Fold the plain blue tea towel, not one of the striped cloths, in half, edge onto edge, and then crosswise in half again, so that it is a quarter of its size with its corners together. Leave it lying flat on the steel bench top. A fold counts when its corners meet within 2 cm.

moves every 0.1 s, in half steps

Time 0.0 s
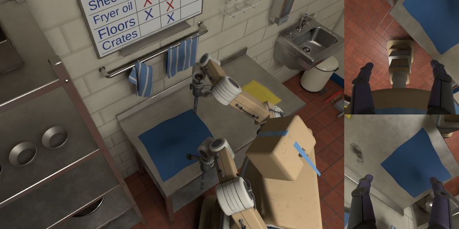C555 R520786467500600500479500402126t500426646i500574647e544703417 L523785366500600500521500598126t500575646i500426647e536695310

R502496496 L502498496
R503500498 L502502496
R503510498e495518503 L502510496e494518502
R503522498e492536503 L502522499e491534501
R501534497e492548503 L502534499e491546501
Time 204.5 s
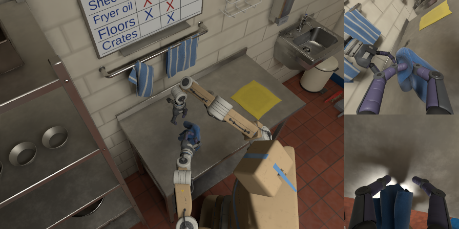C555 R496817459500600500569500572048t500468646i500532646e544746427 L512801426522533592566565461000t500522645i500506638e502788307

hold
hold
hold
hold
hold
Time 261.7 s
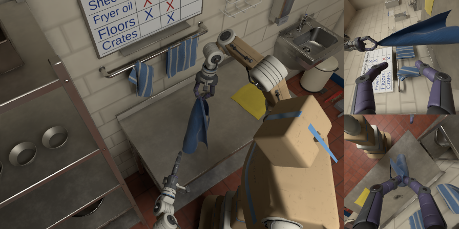C555 R521730431487598488403490524000t500495646i500505647e569659398 L494772378528494596486598510061t500539646i500461647e514767268

hold
hold
hold
hold
hold
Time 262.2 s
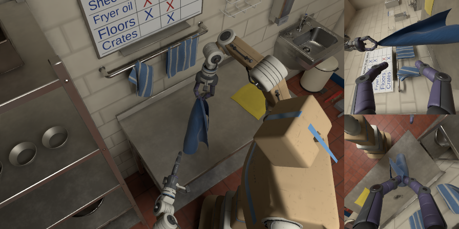C555 R521730431487598488403490524000t500495646i500505647e569659398 L494772378528494596486598510061t500539646i500461647e514767268

hold
hold
hold
hold
hold
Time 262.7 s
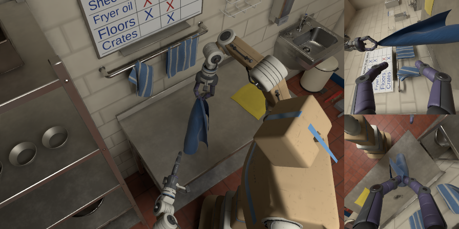C555 R521730431487598488403490524000t500495646i500505647e569659398 L494772378528494596486598510061t500539646i500461647e514767268

hold
hold
hold
hold
hold
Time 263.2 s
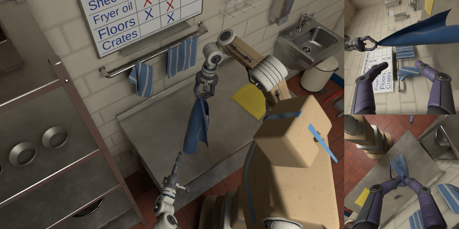C555 R521730431487598488403490524000t500495646i500505647e569659398 L494772378528494596486598510061t500539646i500461647e514767268

hold
hold
hold
hold
hold
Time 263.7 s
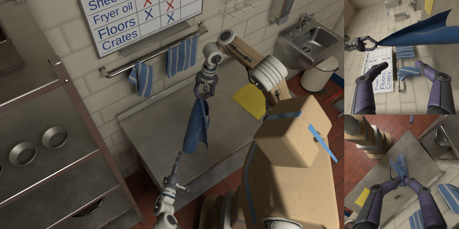C555 R521730431487598488403490524000t500495646i500505647e569659398 L494772378528494596486598510061t500539646i500461647e514767268

hold
R503498498 L508508497492498488500t500494500i500506500
L514516496486496476500t500497500i500504500
R499498496 L516520492483496468500t500488498i500518497
R498496494 L514520493483496468500t500495500i500505500
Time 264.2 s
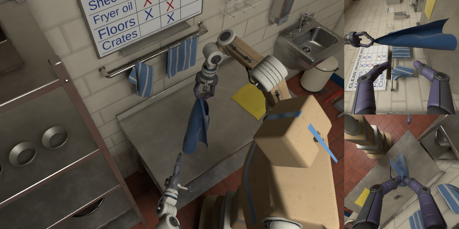C555 R521730430487598488403490524000t500495646i500505647e569659398 L496775377525498597500600502049t500533646i500468646e516769266

R496498493 L516522494482496469500t500496500i500504500
R496498493 L514520496482496469500t500493499i500509498
R494498494 L516522494483496468500t500484496i500523493
R493498493 L514520493483496468500t500501501i500498501
R492498491 L516520494482498469500
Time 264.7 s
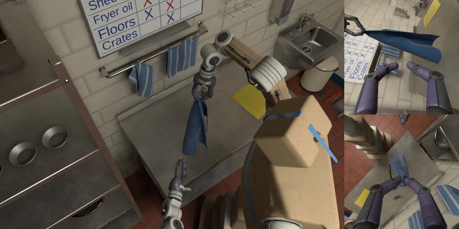C555 R519730428487599488403491524000t500495646i500505647e568659398 L499782376523507597530594486018t500520644i500485643e519772264

R491498489 L516520494482498469500
R491498489 L516520494485496469500
R491496489 L516520494485494469500
R491496489 L518520498488494467500
R491498489 L522520500491492468500
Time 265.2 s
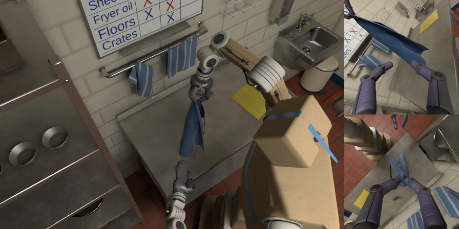C555 R515730426487599488403491524000t500495646i500505647e567660398 L503788374522515596557579475040t500529646i500472647e522775263

R489498488 L524520503496490469500
R489498488 L529520507501488468500
R491498489 L530520509503486469500
R491498489 L532520508505484468500
R491498489 L532520508505484468500
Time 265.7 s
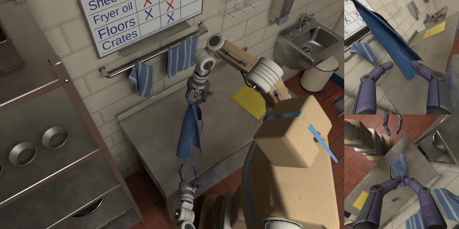C555 R512730423487599488403491524000t500495646i500505647e566660398 L509794376515509598579558483040t500529646i500472647e533783263

R491498489 L533520509505484468500
R492498491 L531520511506484470500
R493496493 L531520511506484470500
R493496493 L532520508505482468500
R496498493 L532520508505484468500
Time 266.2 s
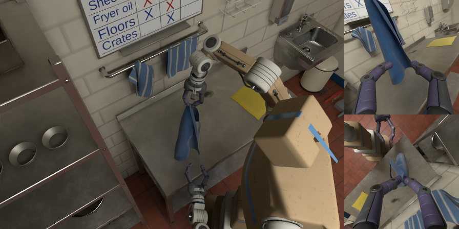C555 R509730420487599488403491524000t500495646i500505647e565661398 L516800378501502600594533498040t500529646i500472647e549791264

R497498492e498498508 L533520509505484468500
R498498494 L530520509505484468500
R499498498 L530520509505484468500
L530518509504484471500
R502498499 L521510506502490482500
